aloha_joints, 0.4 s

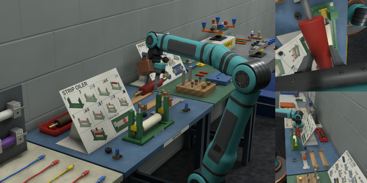R joints 32 -23 113 11 93 -107, 376 -147 1027, 5 19 -98, -97 26 0, 43. Base. Camera -169 1783 1724, 28 -90 -34, -95 -30 0
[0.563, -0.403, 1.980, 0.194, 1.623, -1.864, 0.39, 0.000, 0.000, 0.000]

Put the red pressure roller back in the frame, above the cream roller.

[0.414, -0.478, 2.050, 0.210, 1.600, -1.720, 0.30, 0.000, 0.000, 0.000]
